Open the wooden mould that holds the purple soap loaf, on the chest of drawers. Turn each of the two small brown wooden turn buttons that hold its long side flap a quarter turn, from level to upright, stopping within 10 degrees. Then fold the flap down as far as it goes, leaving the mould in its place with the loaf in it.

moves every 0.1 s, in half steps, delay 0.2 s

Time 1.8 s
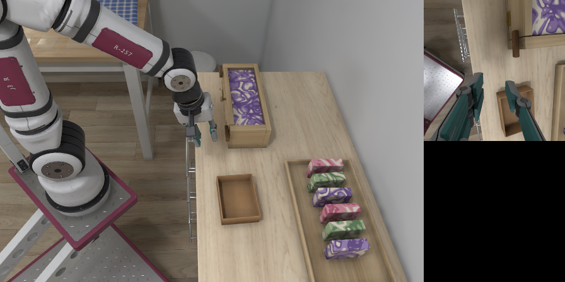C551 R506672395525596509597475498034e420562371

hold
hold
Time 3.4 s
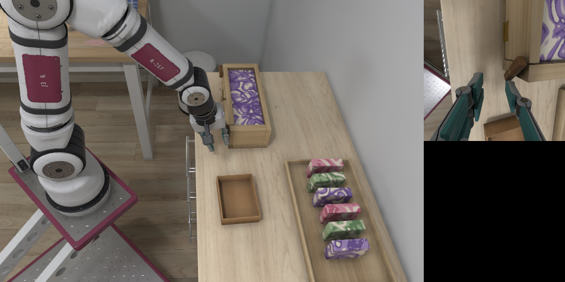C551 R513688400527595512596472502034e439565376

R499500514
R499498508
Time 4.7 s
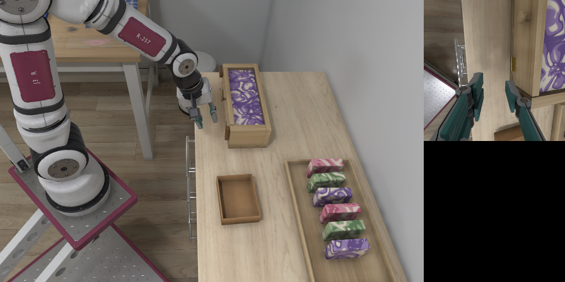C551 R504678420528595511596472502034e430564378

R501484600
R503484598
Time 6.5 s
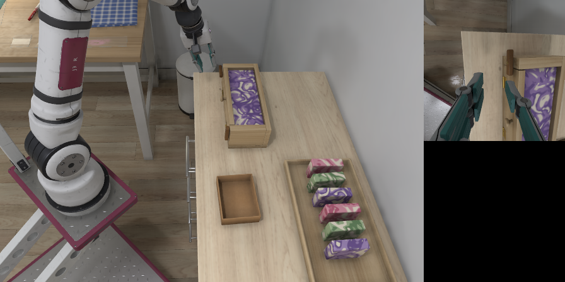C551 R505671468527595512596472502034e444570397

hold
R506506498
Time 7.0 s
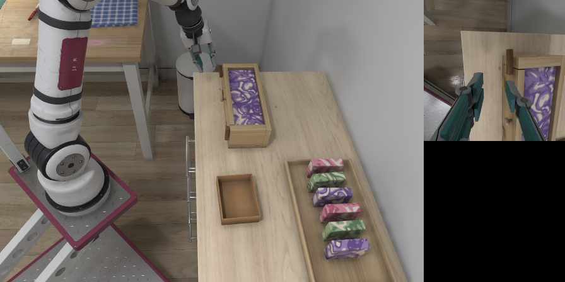C551 R506673468527596512596472502034e446571399

R513536503500500500500
R503528500
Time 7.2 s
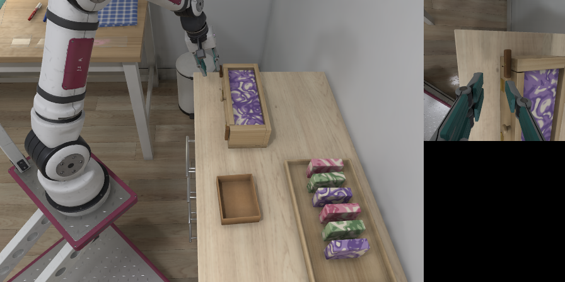C551 R509677468527596512596473502034e448572400

R499524498
R497522500
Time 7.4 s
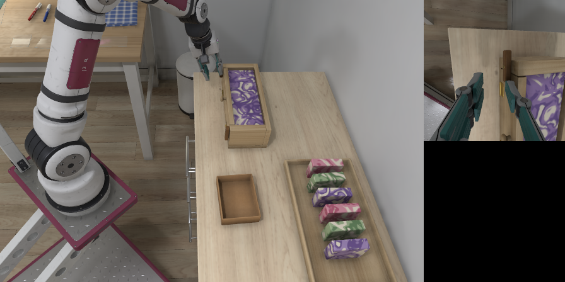C551 R511683469526596511596473502033e451575403

R495522504
R492518506
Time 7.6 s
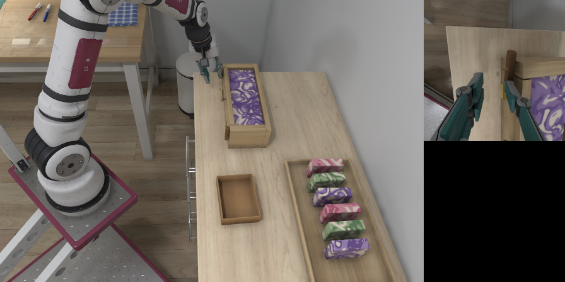C551 R510686469527596512596473502033e452575404

R495510509
R496504514
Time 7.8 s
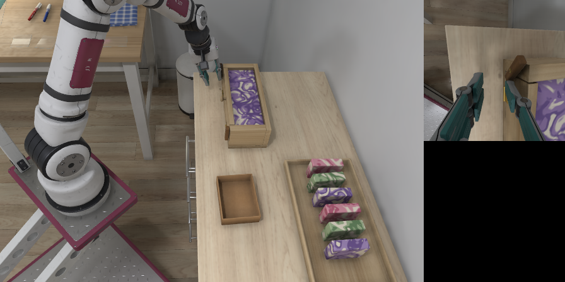C551 R510688469527596511596473502034e452576406

R497502513
R498498507
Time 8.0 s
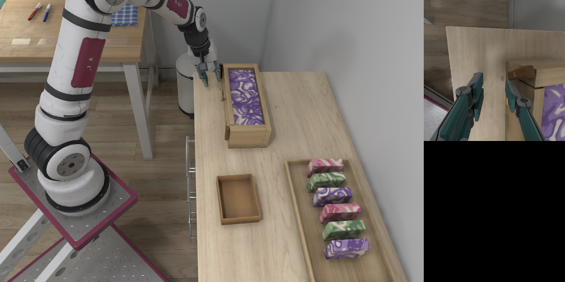C551 R509690470527596511596473502034e453577406

hold
R498496501
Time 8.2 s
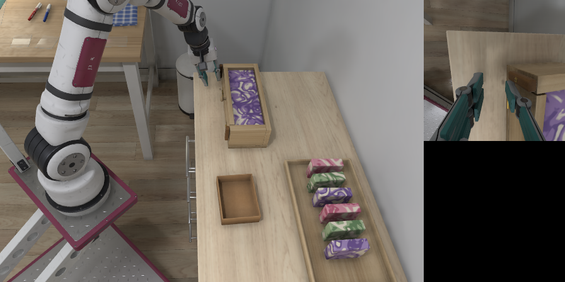C551 R509690472527596511596473502034e453577408

hold
R494494499
R481488495
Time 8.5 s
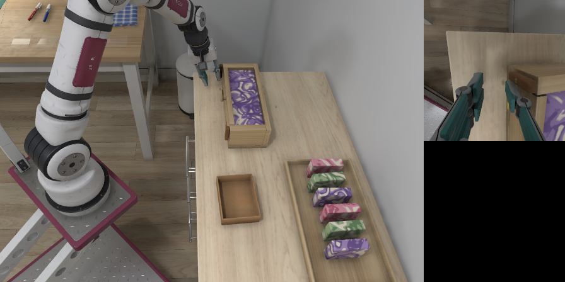C551 R509690472527596511596473502034e453577408

R473474486
R479452478
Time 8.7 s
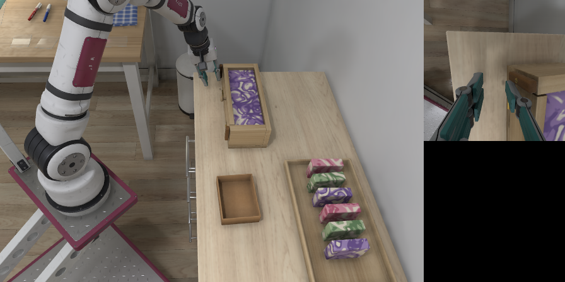C551 R509690472527596511596473502034e452577407

R496438473498500501500
R513436474497500505500
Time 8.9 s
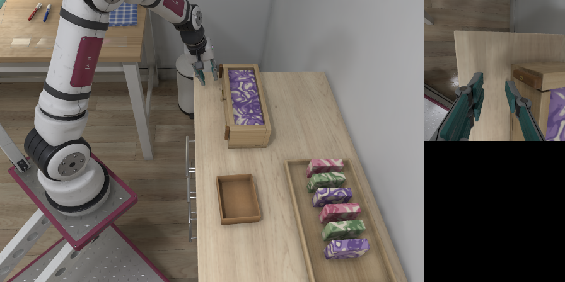C551 R506687470527596511596473502034e449574404

R530444480493500511500
R550456488487498516500
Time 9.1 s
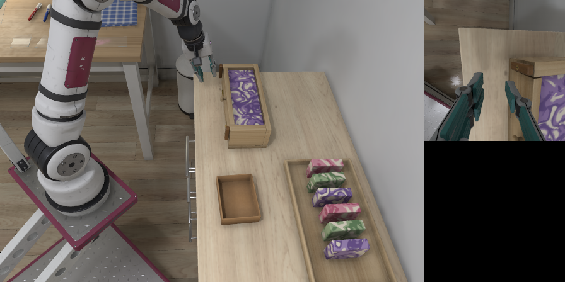C551 R505682468527596511596473502034e447573401

R556470496485498517500
R544480497490500513500
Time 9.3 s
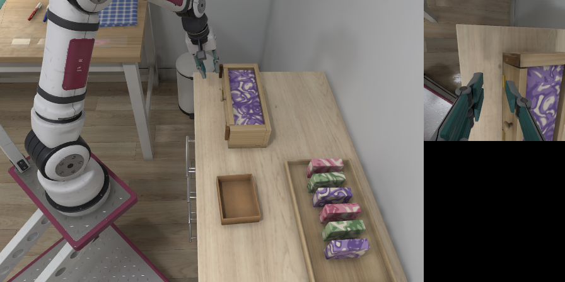C551 R510674466522597508598478503034e451573400

R524488498495500507500
R510492497
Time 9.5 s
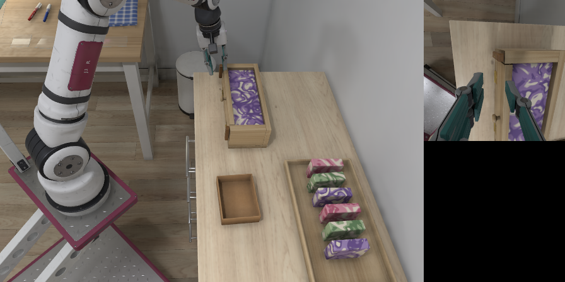C551 R516672466515599503599485505034e456576402

R502496499
hold
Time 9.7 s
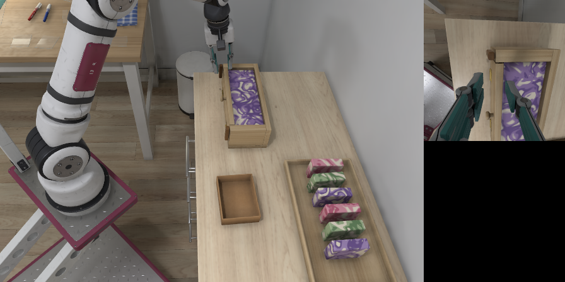C551 R518671466513599501599487505034e457577402

hold
hold
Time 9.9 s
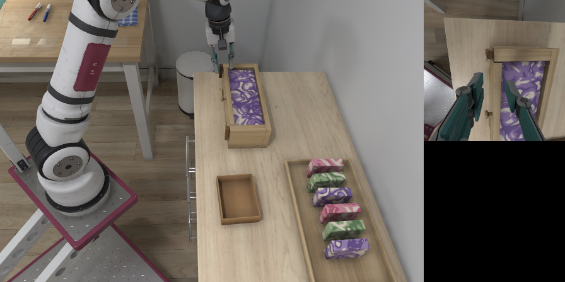C551 R518671465513599501599487505034e457577402

hold
R498496501
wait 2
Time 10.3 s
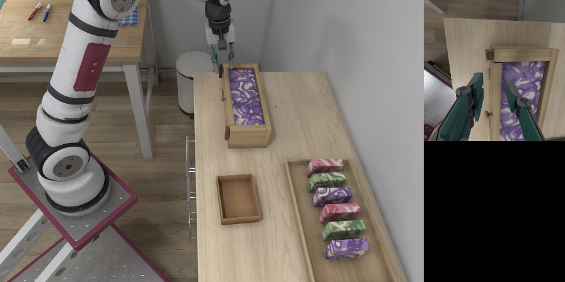C551 R518671466514599501599486505034e457577402

hold
R503518497
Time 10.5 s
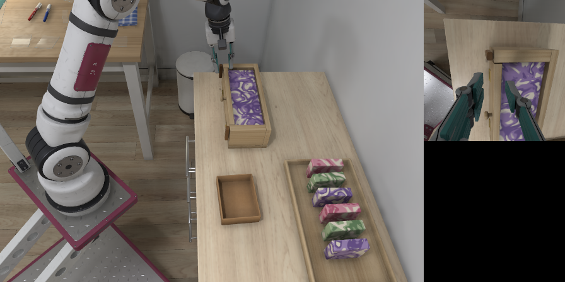C551 R518671466514599501599486505034e457577402

R506536495498502501500
R506536495
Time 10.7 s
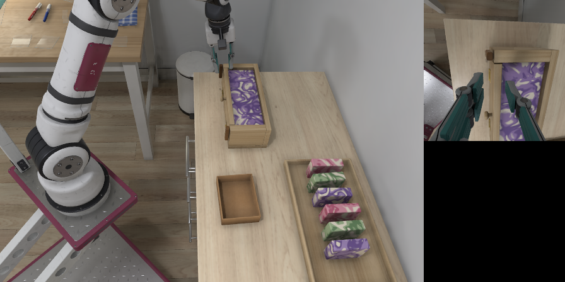C551 R519673466514599501599486505034e458577403

R500524497
R490512498
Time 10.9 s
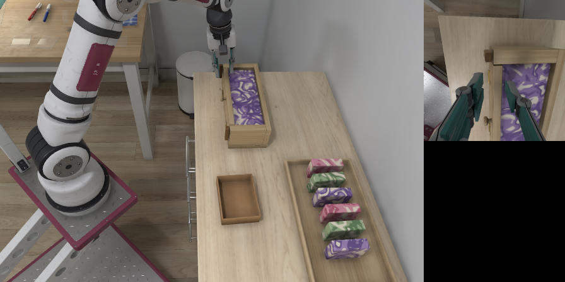C551 R520677465513599500599487505034e460579404

R483500498
R477498498
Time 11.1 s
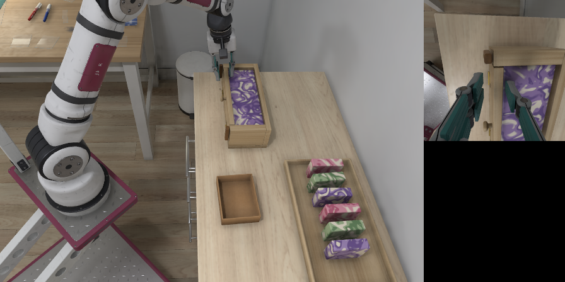C551 R519679465513599500599487504034e460579405

R472502497500500497500
R472512497501500494500
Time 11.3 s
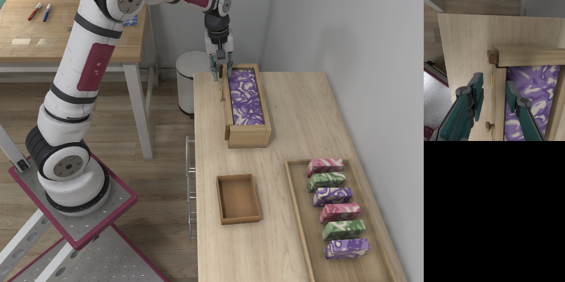C551 R517679465513599500599487505034e458578404

R476520499501500492500
R480522498501500489500
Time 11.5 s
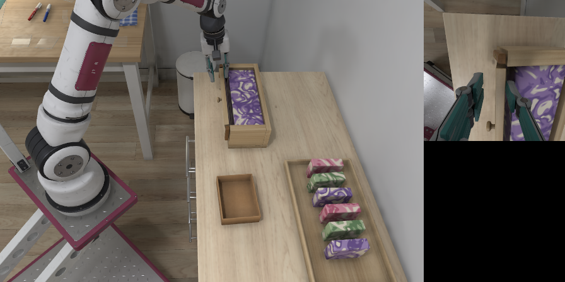C551 R514681465515599501599485505034e456577404

R482518497500500484500
R482514497501500479500
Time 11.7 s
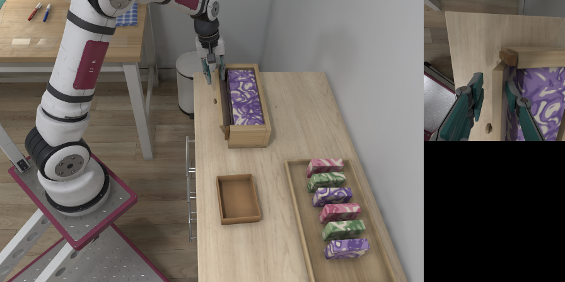C551 R511684465519598501598481505034e454577405

R477512498501500473500
R477510498500500472500
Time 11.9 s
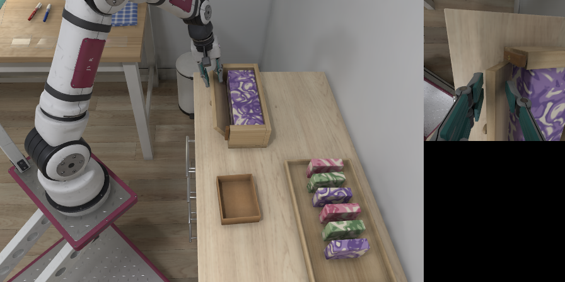C551 R510686465527596501596473504034e451576406

R477510498501500473500
R477510498501500476500
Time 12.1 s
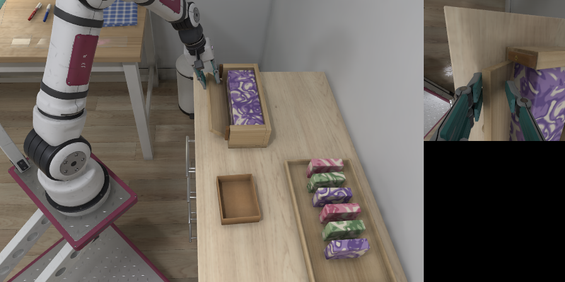C551 R507688465537593501593463504034e445575408

R480510498501500479500
hold
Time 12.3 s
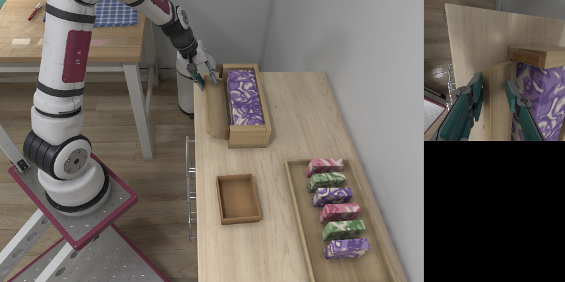C551 R505689464546589502589454504034e440574410

hold
hold
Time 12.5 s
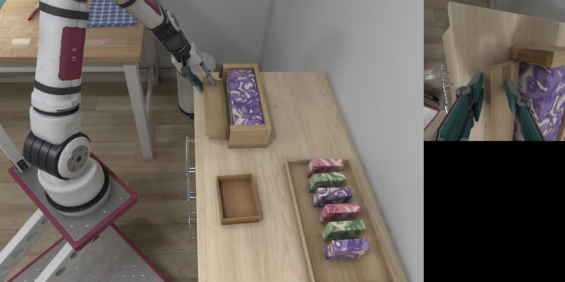C551 R504690465550587502587450504034e438574412

hold
R493486498502500499540
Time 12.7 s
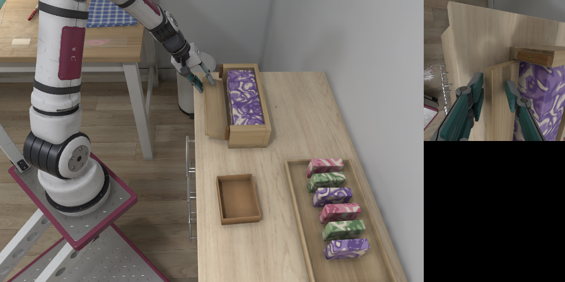C551 R504690465550587502587450504034e438574412

R486474499502500499540
R479456496500500500540
R476440496498500501540
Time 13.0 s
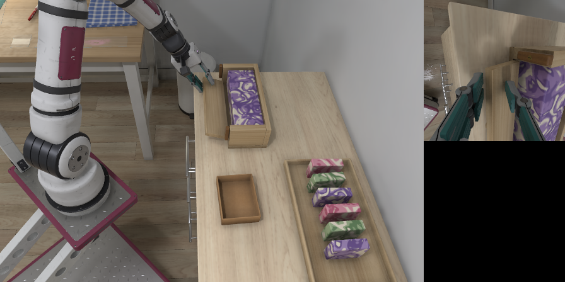C551 R503689465550586503586450504041e436573410

R480424498500500500540
R487414497500500500532
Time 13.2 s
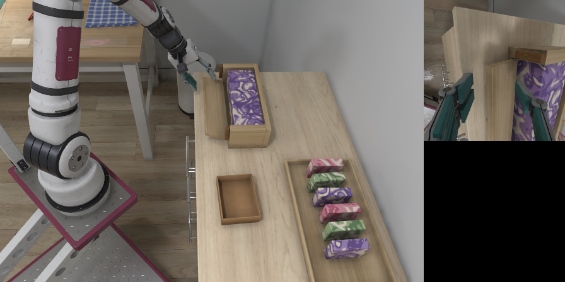C551 R500684464550586503586450504080e434571406

R492414496
R495418497
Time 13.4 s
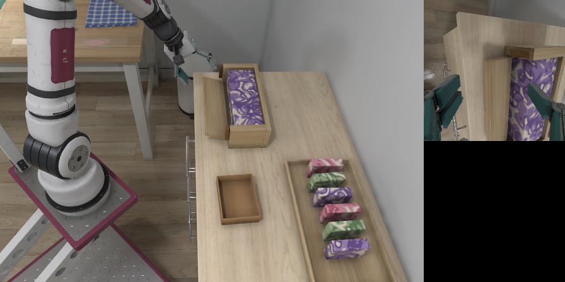C551 R498675464550586503586450504118e432568400

R496438498
R497458500
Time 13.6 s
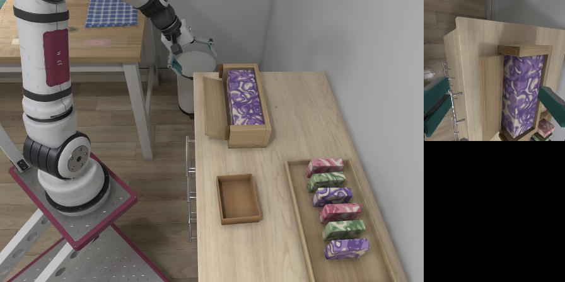C551 R498666464550587503586450504120e430566395

R500478500
hold
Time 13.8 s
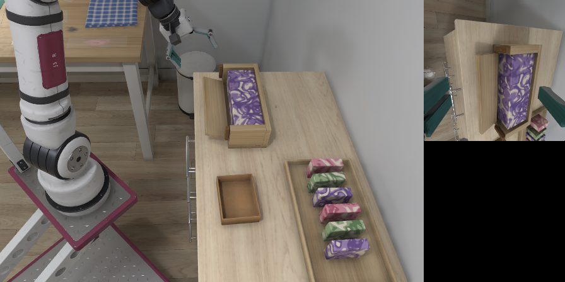C551 R497661464550587503587450504120e429566394

hold
R499496498
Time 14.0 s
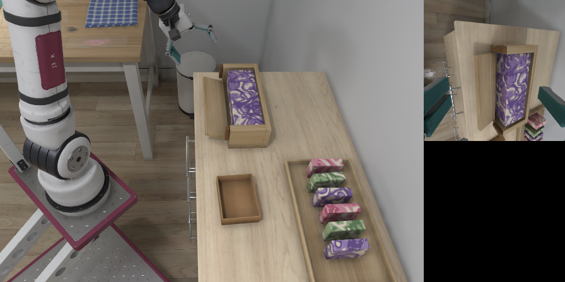C551 R497658464550587503587450504120e429566393

hold
hold
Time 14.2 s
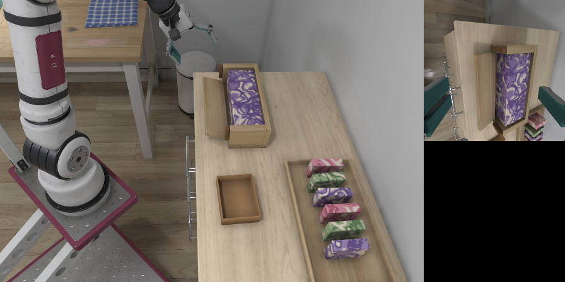C551 R497658464550587503586450504120e429566393

hold
hold
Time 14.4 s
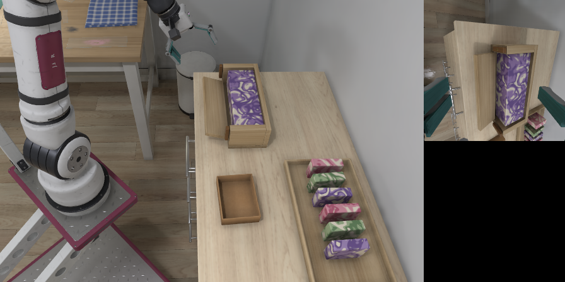C551 R497658464550587503586450504120e429566393

hold
hold
